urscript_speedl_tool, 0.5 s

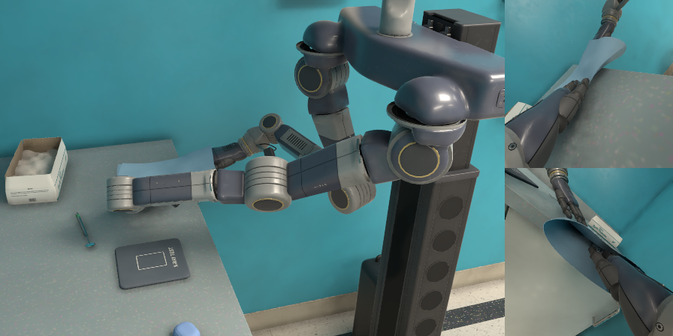R -107 754 1334, -37 93 -10, -90 -38 -23, 31, tips 55 104 75, 27 145 96, 4 155 100, -18 146 96, -39 121 88. L -238 741 1132, -1 96 27, -6 27 -96, 30, tips 56 -104 74, 27 -143 96, 4 -153 102, -18 -145 98, -39 -121 88. Camera 1584, 1 46 89, 100 -1 0

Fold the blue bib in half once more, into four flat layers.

speedl(in_tool([0.000, 0.000, 0.001, 0.00, 0.00, 0.00]), a=5) # right
rq_move(178) # right
set_thumb([0.000, 0.000, 0.000]) # right
set_index([0.000, -0.002, 0.000]) # right
set_middle([0.000, 0.000, 0.000]) # right
set_ring([0.000, -0.002, 0.002]) # right
set_little([0.000, 0.000, 0.000]) # right
speedl(in_tool([0.003, -0.001, -0.003, 0.00, -0.03, -0.11]), a=5) # left
rq_move(188) # left
set_thumb([0.000, 0.000, 0.000]) # left
set_index([0.000, -0.003, -0.004]) # left
set_middle([0.000, 0.000, 0.000]) # left
set_ring([0.000, 0.000, 0.000]) # left
set_little([0.000, 0.003, 0.004]) # left
